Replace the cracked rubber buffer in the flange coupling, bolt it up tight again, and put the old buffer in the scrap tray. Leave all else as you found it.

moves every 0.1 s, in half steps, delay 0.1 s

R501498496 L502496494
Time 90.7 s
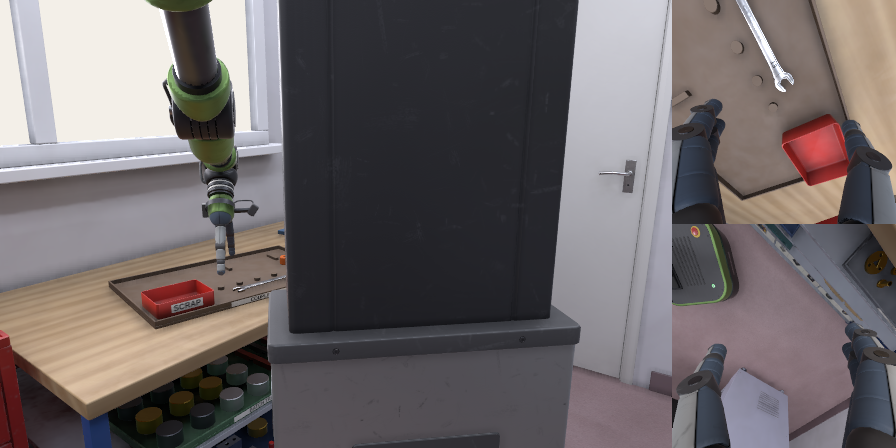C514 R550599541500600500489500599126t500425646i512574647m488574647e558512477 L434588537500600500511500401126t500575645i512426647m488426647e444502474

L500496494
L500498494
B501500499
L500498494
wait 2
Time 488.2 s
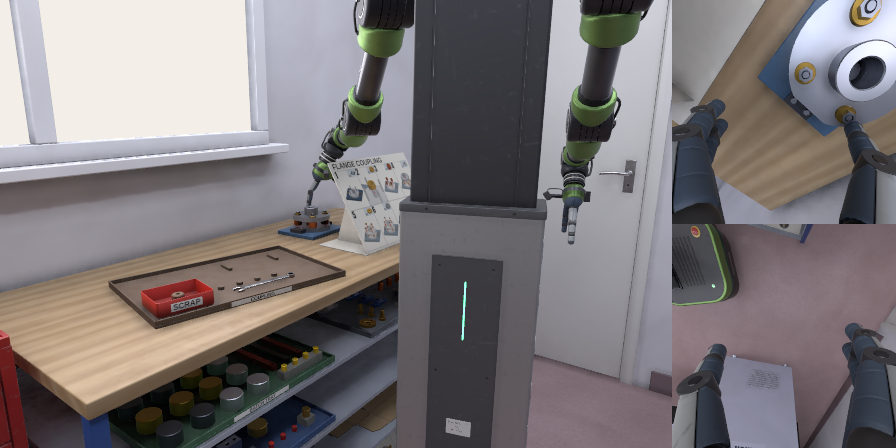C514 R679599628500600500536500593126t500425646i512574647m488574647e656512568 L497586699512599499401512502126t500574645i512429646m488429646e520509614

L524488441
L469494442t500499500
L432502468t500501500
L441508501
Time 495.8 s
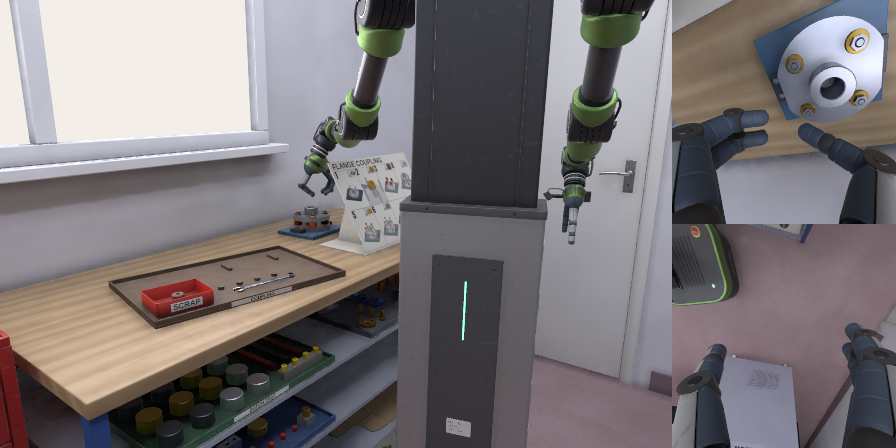C514 R679599628500600500536500593126t500425646i512574647m488574647e656512568 L483579697503598518414512450027t500522630i512478631m488478631e515512610

L465500495508470503500t500498500i500503500m500503500
L469502496506472502500t500494497i500504498m500504498
L476502493504478501500t500501501i500501500m500501500
L485500494503484502500
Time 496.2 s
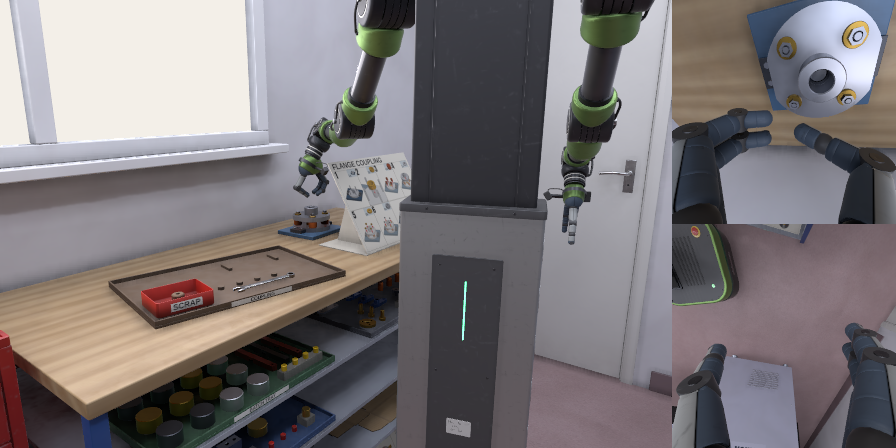C514 R679599628500600500536500593126t500425646i512574647m488574647e656512568 L478580697499597522423514438019t500518628i512481629m488481629e513511611

L492498494i500500501m500500501
L498498496502496501500
hold
hold
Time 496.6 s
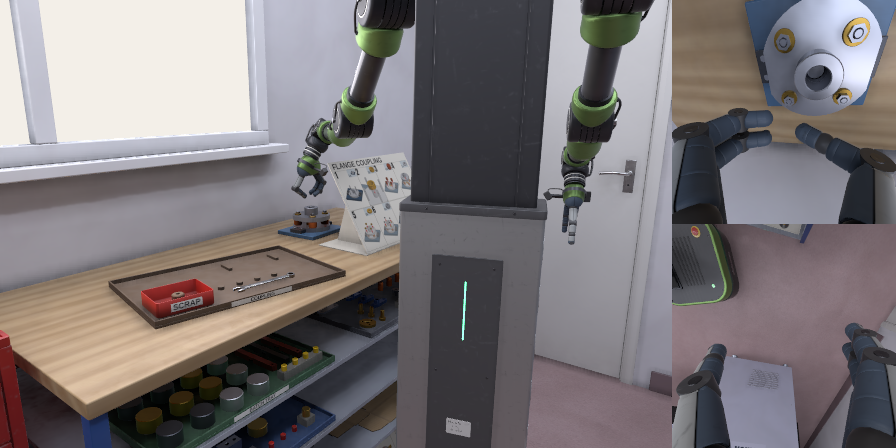C514 R679599628500600500536500593126t500425646i512574647m488574647e656512568 L476580696497597523426514435022t500520629i512481630m488481630e512511611

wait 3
L501504496500498500500
L501514496501494498500
L501526496504488498500
L501536496504486498500
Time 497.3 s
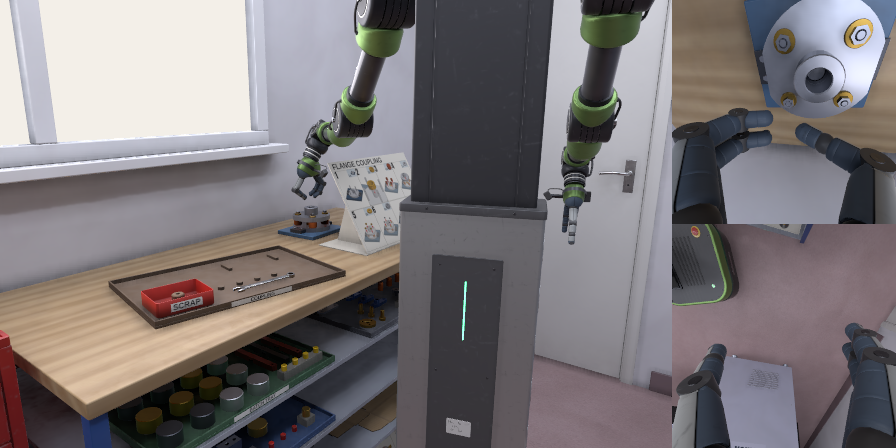C514 R679599628500600500536500593126t500425646i512574647m488574647e656512568 L476583696497597524428514433022t500520629i512481630m488481630e512510612

L501540496504488498500
L501538496503492500500
L501528496
L501518496
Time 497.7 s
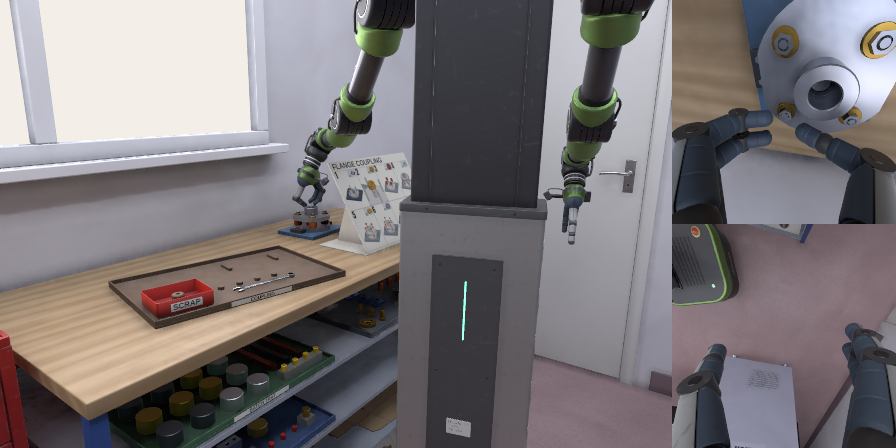C514 R679599628500600500536500593126t500425646i512574647m488574647e656512568 L476590696497597525432516429022t500520629i512481630m488481630e511508614

L502506497500498500500
hold
hold
L502498494t500496500i500504500m500504500
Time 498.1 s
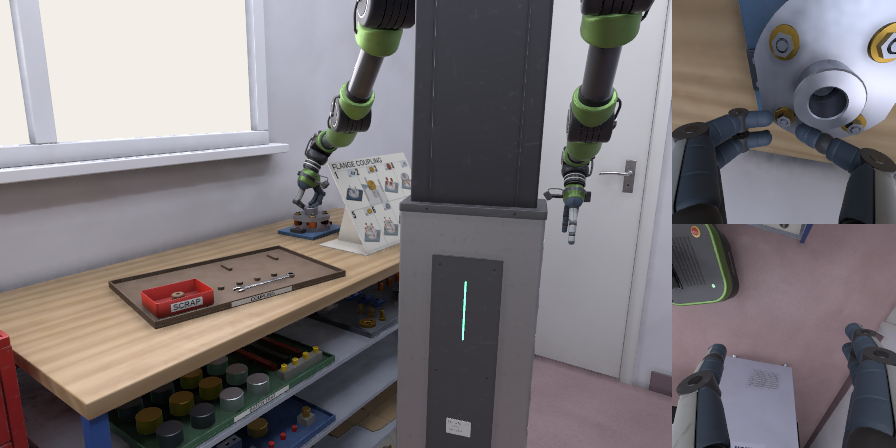C514 R679599628500600500536500593126t500425646i512574647m488574647e656512568 L476591696497597525432516428022t500520629i512481630m488481630e511507615

Lt500495500i500505500m500505500
hold
Lt500495500i500505500m500505500
Lt500495500i500505500m500505500
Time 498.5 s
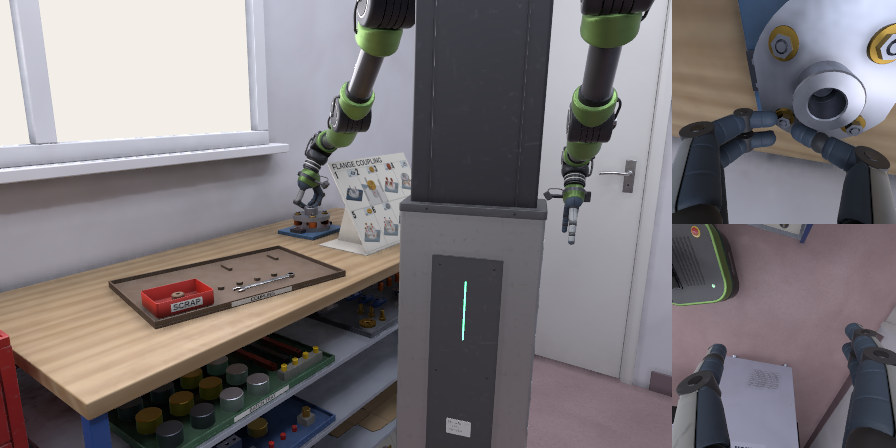C514 R679599628500600500536500593126t500425646i512574647m488574647e656512568 L476591696497597525432516428011t500515629i512486630m488486630e511507615

Lt500495500i500505500m500505500
Lt500495500i500499500m500505500
Lt500500501i500499499m500505500
Lt500501500m500505500
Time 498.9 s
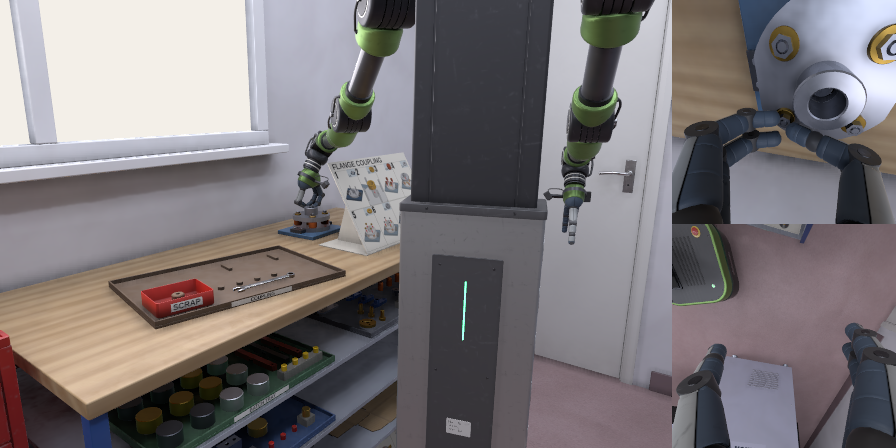C514 R679599628500600500536500593126t500425646i512574647m488574647e656512568 L476591696497597525432516428004t500510630i512486631m488493631e511507615

Lt500497498i500504498m500502499
Lt500496497
Lt500495497i500505498
Li500505498m500500499
Lt500496498i500506498m500501499
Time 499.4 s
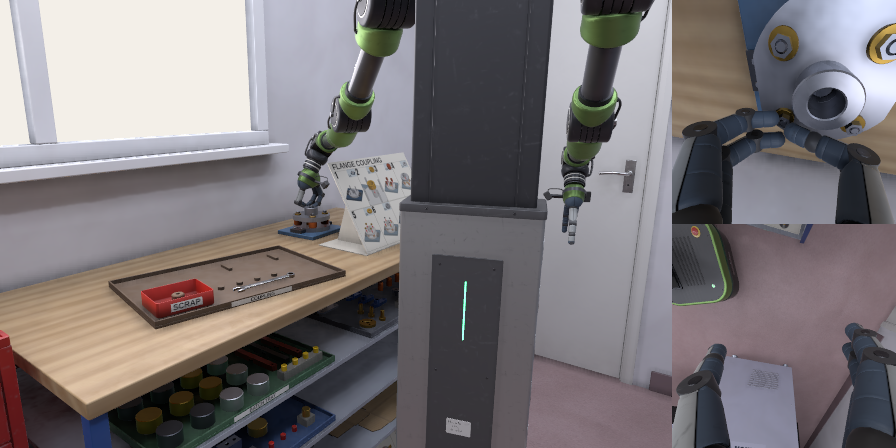C514 R679599628500600500536500593126t500425646i512574647m488574647e656512568 L476591696497597525432516428001t500509628i512487631m488495629e511507615

L502496497500502500500t500495498i500506497
L502496497497514500500i500507497m500501499
L501496498496526499500t500494497m500502499
L501498498494536501500i500508496
L503498500494538501500t500493496i500509496m500502499
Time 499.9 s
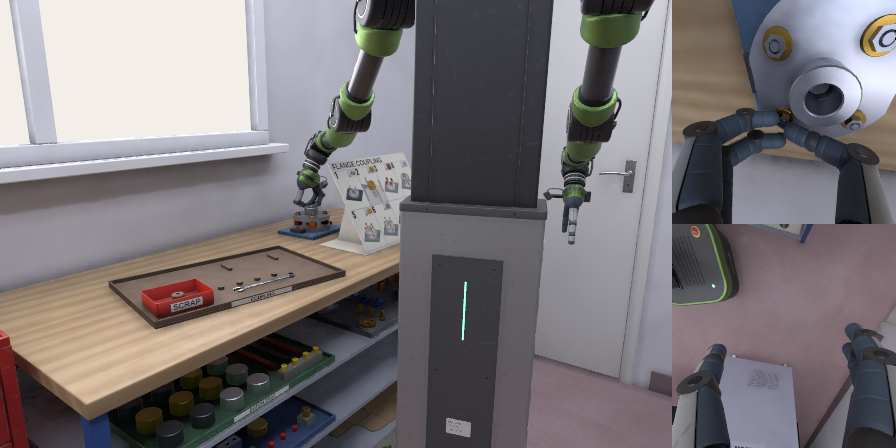C514 R679599628500600500536500593126t500425646i512574647m488574647e656512568 L476591696500597523424515436000t500508629i512486631m488496628e511507614

L503498500494540501500m500502499
L503498500494540501500t500492495i500510495
L504498498494540501500m500502499
L504498498493538503500t500491495i500511495m500502499
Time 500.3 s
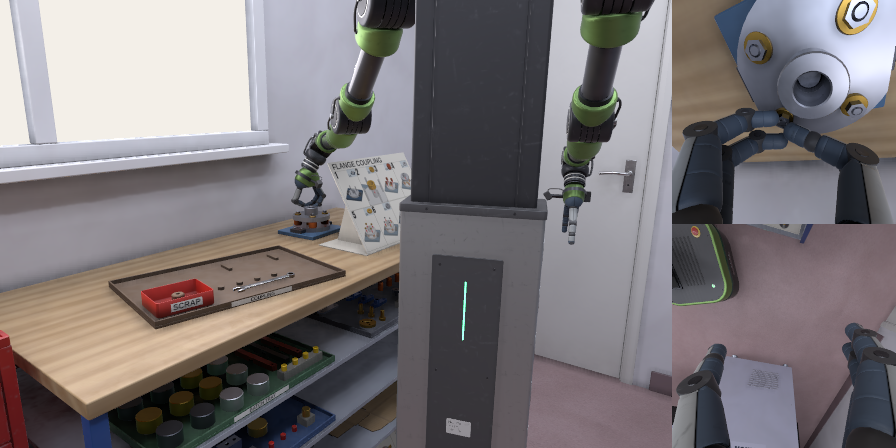C514 R679599628500600500536500593126t500425646i512574647m488574647e656512568 L476591696504598519412512455000t500508629i512486631m488497628e511509613

L504498498493538503500t500491494i500511494m500502499
L504498498493540503500t500490494i500512494m500502499
L504498498495540504500t500489493m500503499
L504498498495538504500t500492495i500510495m500502499
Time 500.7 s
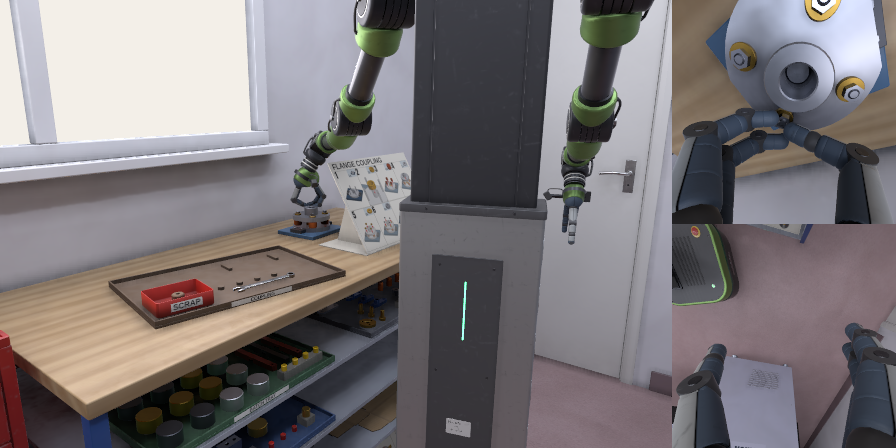C514 R679599628500600500536500593126t500425646i512574647m488574647e656512568 L476591697507599514403510476000t500508629i512486631m488498627e511510612

L504498498496526502500t500497499i500504499m500500499
L502498497499514502500t500501500i500499500m500499500
Lt500502500i500498500m500497500
L502498497t500504500i500496500m500496500
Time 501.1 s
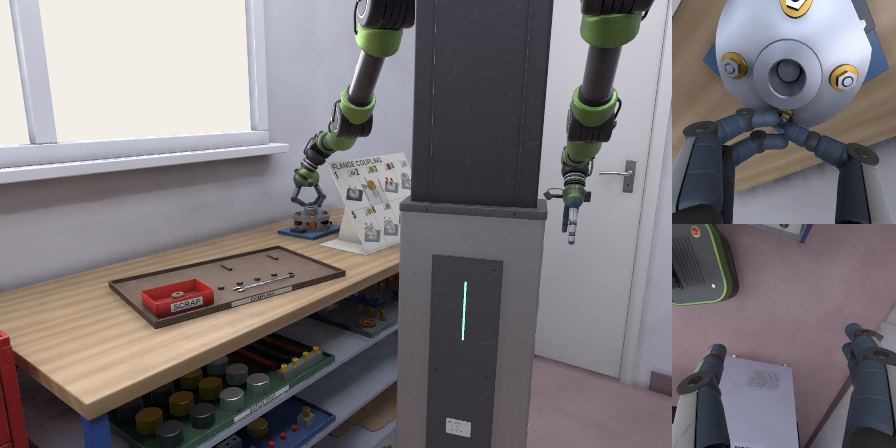C514 R679599628500600500536500593126t500425646i512574647m488574647e656512568 L477591697507599511401508488001t500509629i512485632m488497627e512511611

Lt500505500i500495500m500495500
Lt500511500i500493499m500487502
Lt500509500i500497499m500487502
Lt500506501m500490503
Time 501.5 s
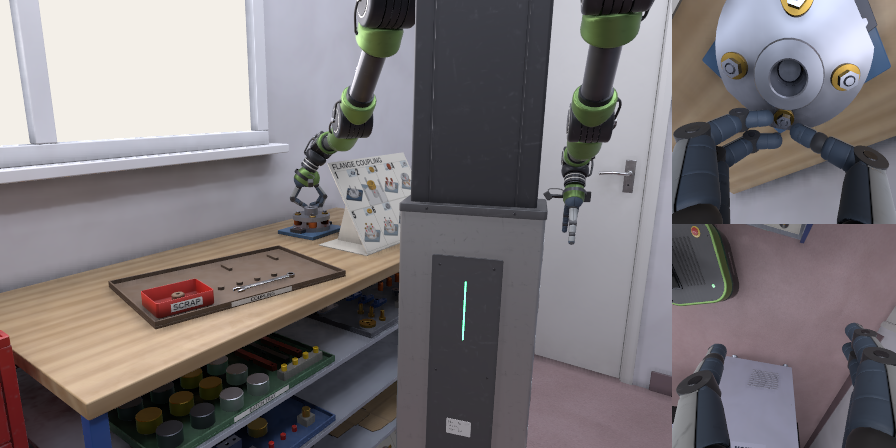C514 R679599628500600500536500593126t500425646i512574647m488574647e656512568 L477591697507599511401508488018t500518629i512480631m488487629e512511611

Li500501500
hold
Lm500499500
Lm500499500
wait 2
L502486497
L503474495500498500500
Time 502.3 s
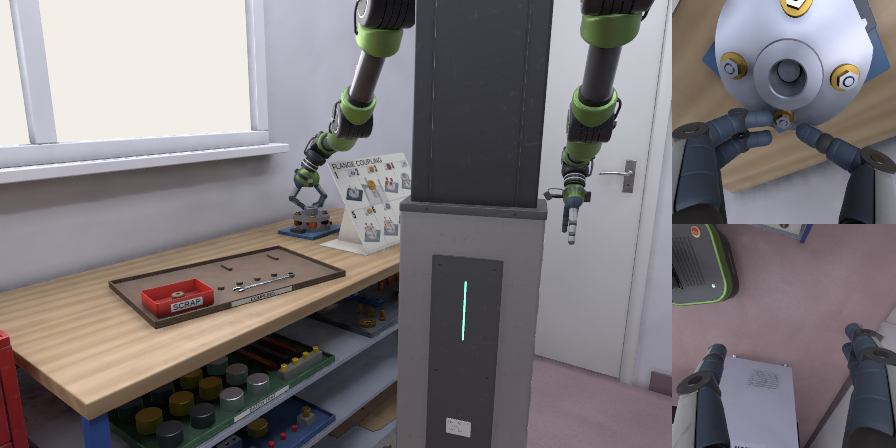C514 R679599628500600500536500593126t500425646i512574647m488574647e656512568 L477591697507599511401508487022t500521630i512481631m488481631e512511611

L503462495500492500500
L503458495500484497500
L503462495500472497500
L503470495501462496500
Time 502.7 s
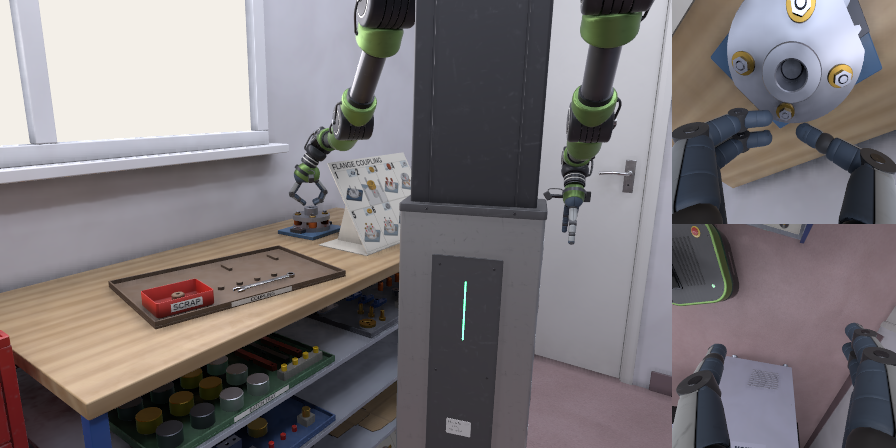C514 R679599628500600500536500593126t500425646i512574647m488574647e656512568 L477586696507599512402509482022t500521630i512481631m488481631e512512611

L505480493499456494500
L506484492499454494500
L506486492499452494500
L506486492501452496500
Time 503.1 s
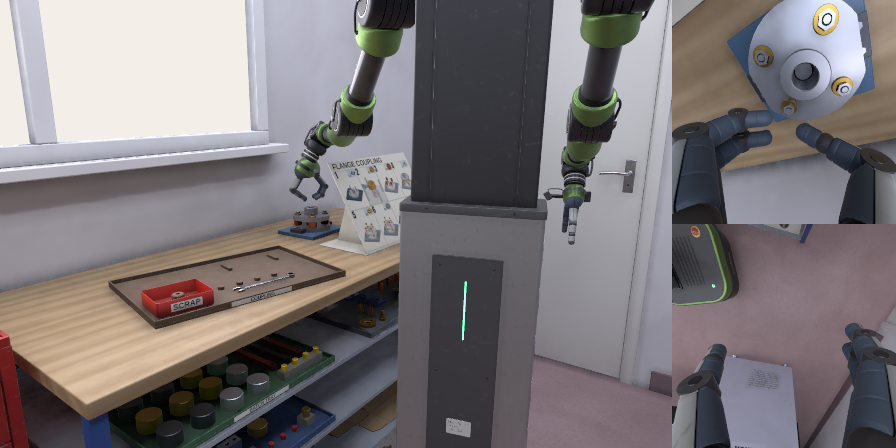C514 R679599628500600500536500593126t500425646i512574647m488574647e656512568 L478582696506599513410512458022t500521630i512481631m488481631e511509613

L506486492502452494500
L506486495502452494500
L506488495502452494500
L506488495502452494500
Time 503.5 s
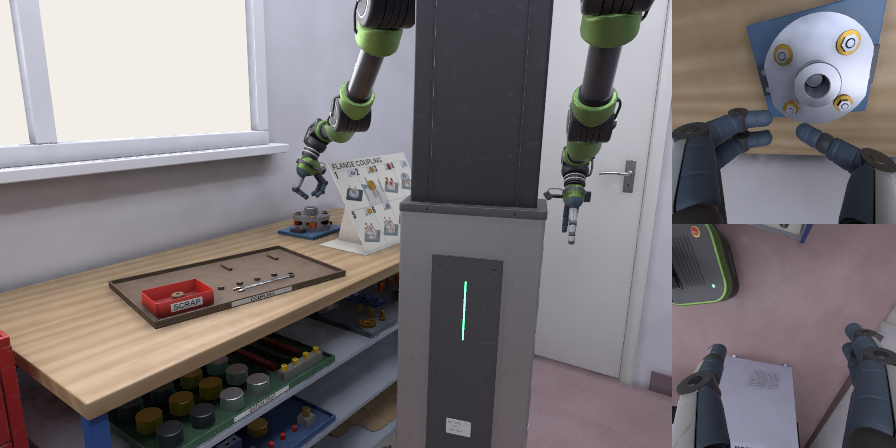C514 R679599628500600500536500593126t500425646i512574647m488574647e656512568 L478581696505599516426515434022t500521630i512481631m488481631e510505616

L506488495502454494500
L506490495503454495500
L506490495503452495500
L506490495503452495500
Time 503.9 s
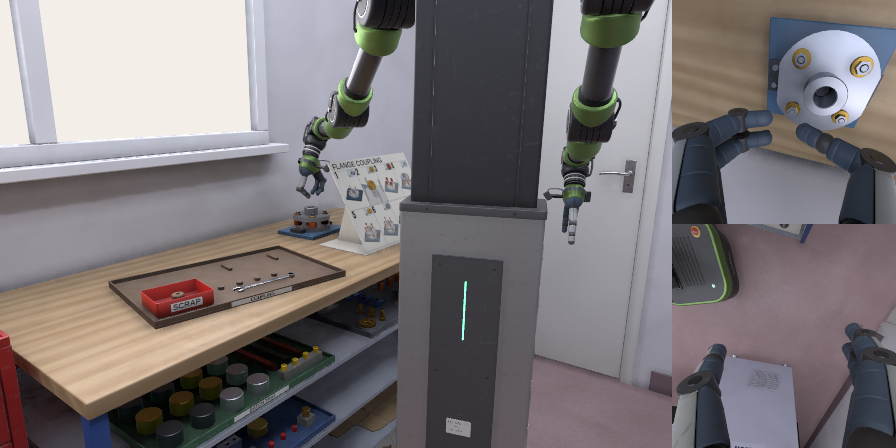C514 R679599628500600500536500593126t500425646i512574647m488574647e656512568 L479579695504598519447518417022t500521630i512481631m488481631e509503617

L505490493503452495500
L506492492503452495500
L506494492505452496500
L506496495505452496500
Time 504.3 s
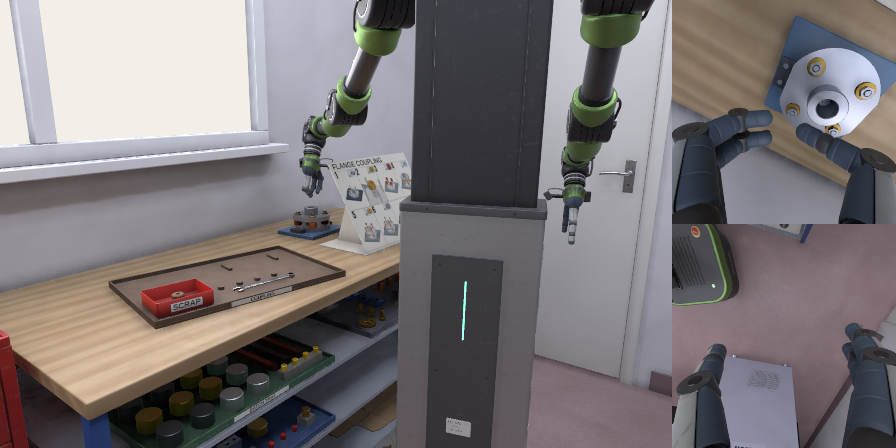C514 R679599628500600500536500593126t500425646i512574647m488574647e656512568 L480578695500598522477521405022t500521630i512481631m488481631e508503618

L505496493504452498500
L505496493502452497500
L506496492501452498500
L506496492501454498500
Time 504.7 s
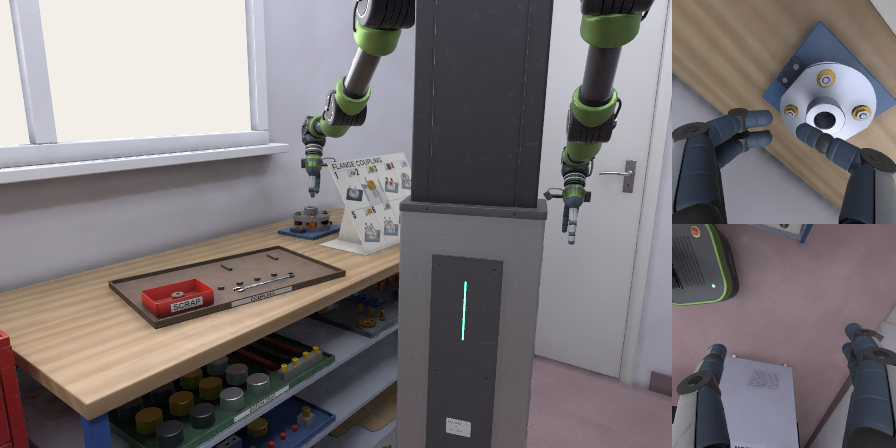C514 R679599628500600500536500593126t500425646i512574647m488574647e656512568 L480578695495597523502523403022t500521630i512481631m488481631e507503617

L506496492500454497500
L506496492500452497500
L504498491498452496500
L505498489497452498500
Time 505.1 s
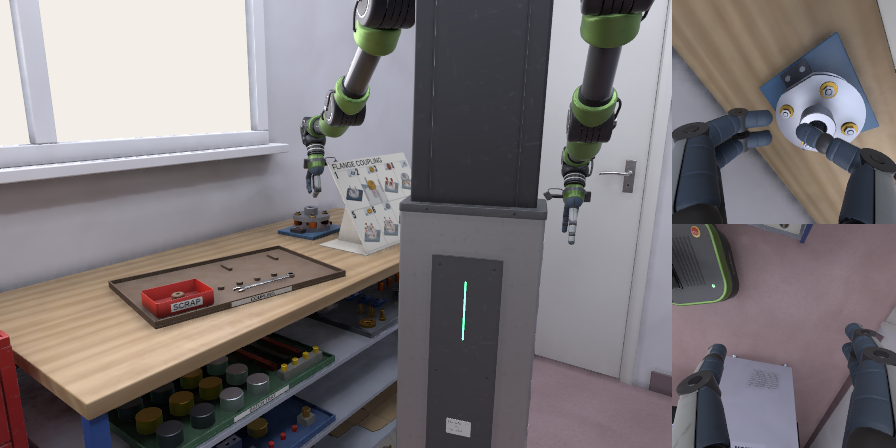C514 R679599628500600500536500593126t500425646i512574647m488574647e656512568 L481578694490597521529523407022t500521630i512481631m488481631e507502617

L505498486497452498500
L504498483497452498500
L503498482496452495500
L503498482496452495500
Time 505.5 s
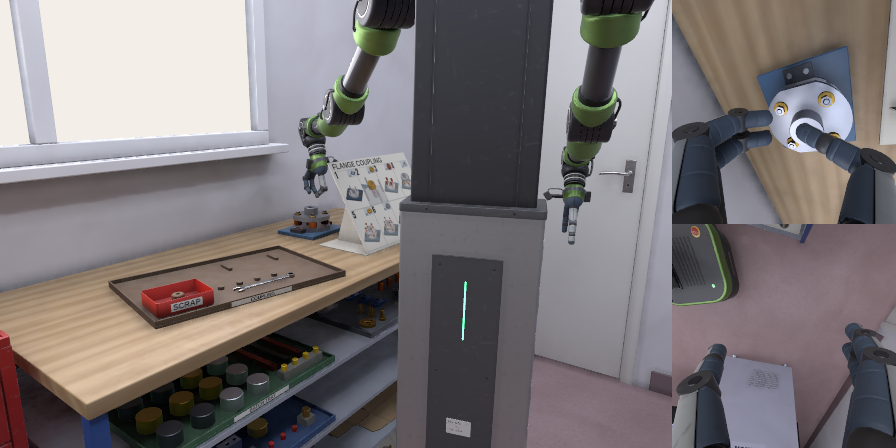C514 R679599628500600500536500593126t500425646i512574647m488574647e656512568 L481578692486598515554520418022t500521630i512481631m488481631e506503617

L503498482495454494500
L502498480496454492500
L500498478496454492500
L500500476496452492500
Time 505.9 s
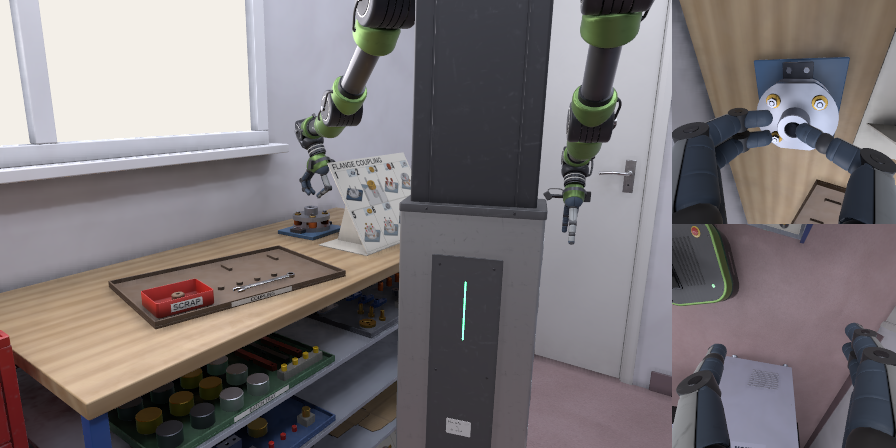C514 R679599628500600500536500593126t500425646i512574647m488574647e656512568 L481579690487599508575516436022t500521630i512481631m488481631e504504615

L501500474496452492500
L502500472495452489500
L501500471497454491500
L499498470498454489500
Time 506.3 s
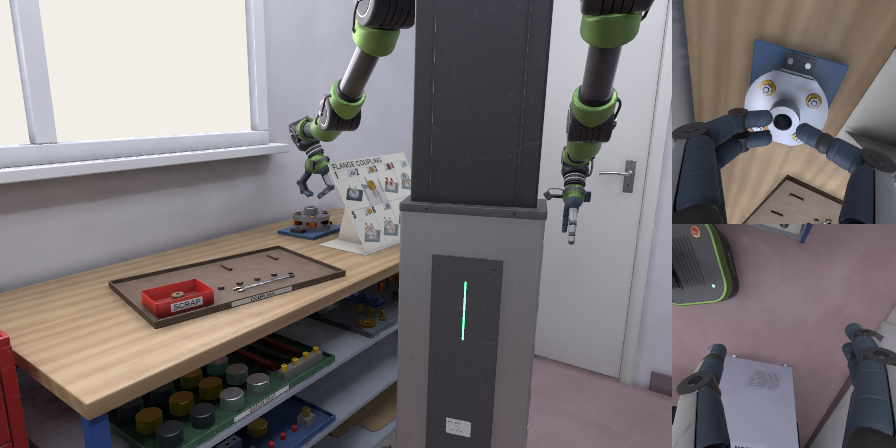C514 R679599628500600500536500593126t500425646i512574647m488574647e656512568 L482579686490599502591510459022t500521630i512481631m488481631e502508611

L498500467498454489500
L498500467498454489500
L500500466500452490500
L500500466501452488500
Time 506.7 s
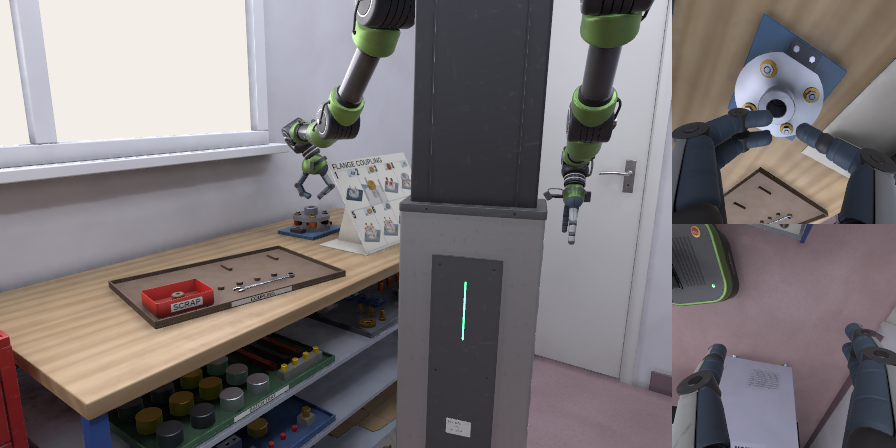C514 R679599628500600500536500593126t500425646i512574647m488574647e656512568 L481579681496600499599504485022t500521630i512481631m488481631e502514604

L499500463501452488500
L497500462501454488500
L499502463502456490500
L498500464504458491500
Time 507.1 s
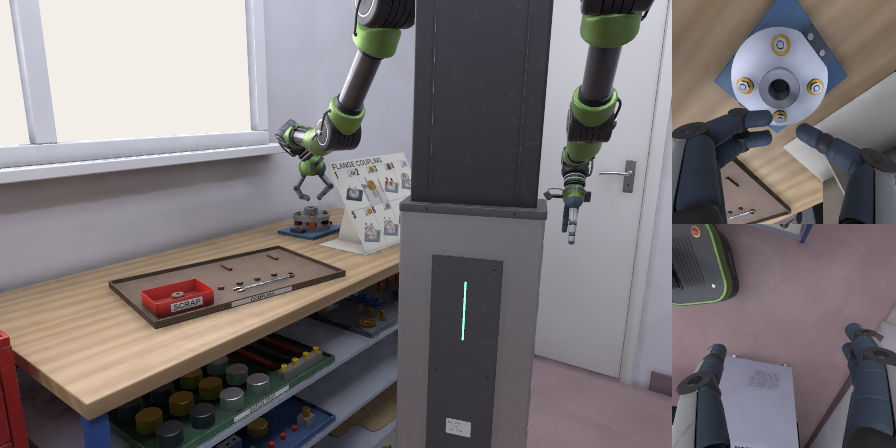C514 R679599628500600500536500593126t500425646i512574647m488574647e656512568 L481580675503600499599497513022t500521630i512481631m488481631e502521595

L498500472503466492500
L499500477502476494500
L501500488501486498500
hold
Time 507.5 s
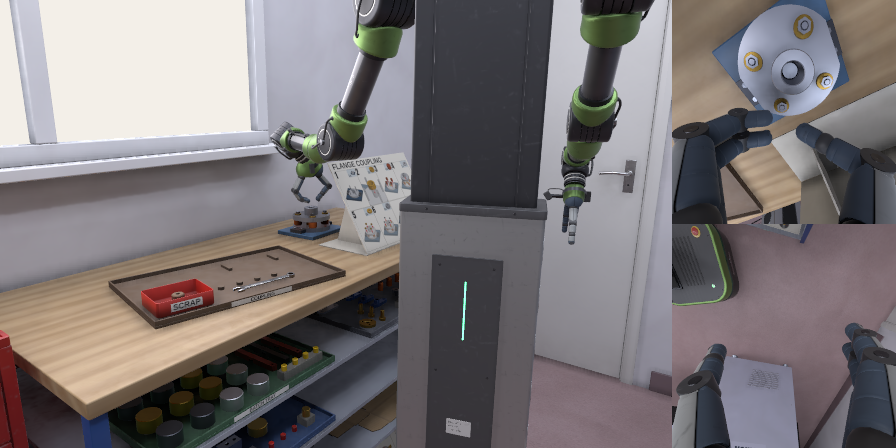C514 R679599627500600500536500593126t500425646i512574647m488574647e656512568 L481580671508600502595492532022t500521630i512481631m488481631e504525589

L501498496500498500500
hold
hold
L501496498
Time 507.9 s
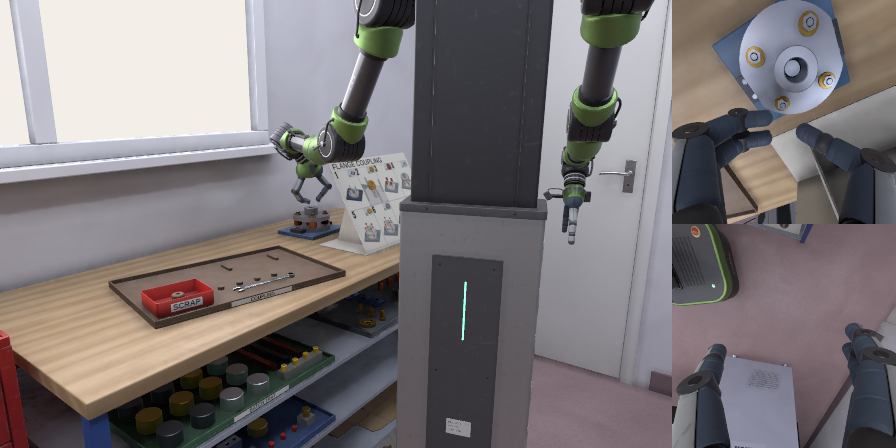C514 R679599628500600500536500593126t500425646i512574647m488574647e656512568 L481580671508600502594492533022t500521630i512481631m488481631e504525589

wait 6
L501498498
hold
hold
hold
L500506497
L500514497
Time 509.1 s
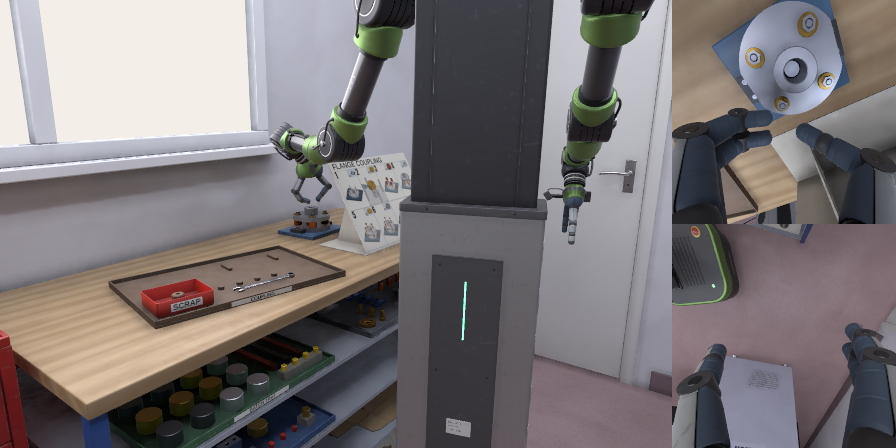C514 R679599628500600500536500593126t500425646i512574647m488574647e656512568 L481580671508600502594492533022t500521630i512481631m488481631e504525589

L501528496
L502538497
L502542497
L501540498
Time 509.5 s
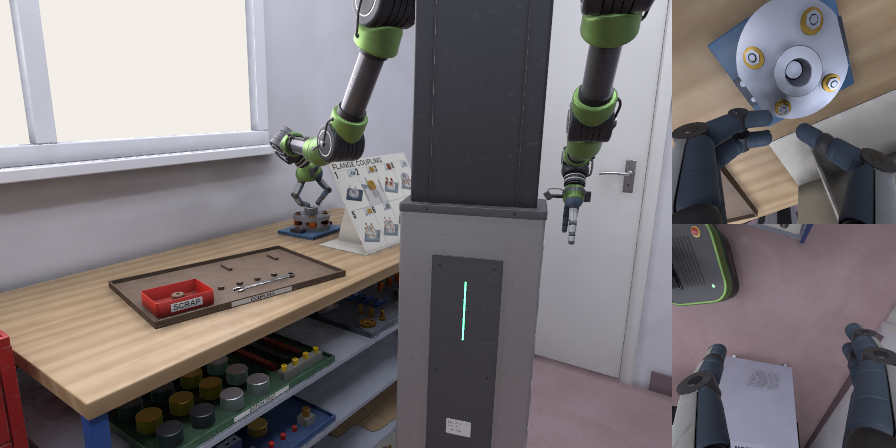C514 R679599628500600500536500593126t500425646i512574647m488574647e656512568 L481586671508600501594492533022t500521630i512481631m488481631e503525589

L501530498
L502520497
hold
hold
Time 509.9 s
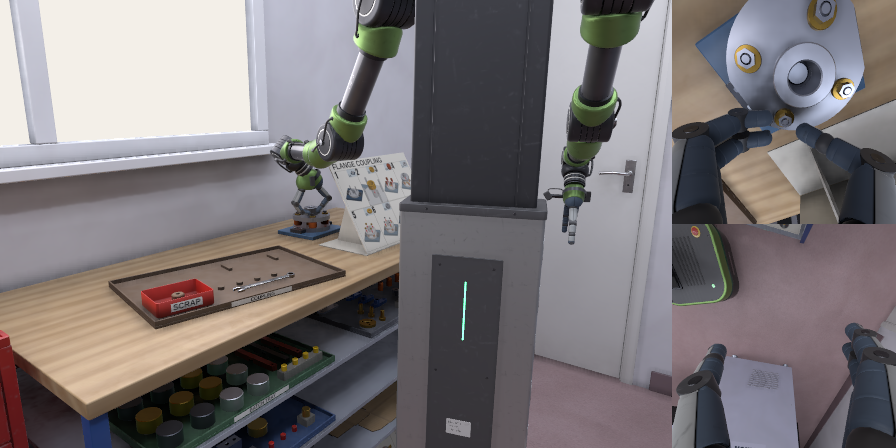C514 R679599628500600500536500593126t500425646i512574647m488574647e656512568 L481591671508600501594492533022t500521630i512481631m488481631e503524590

hold
Lt500496500i500504500m500504500
L501498498t500495500i500505500m500505500
Lt500495500i500505500m500505500
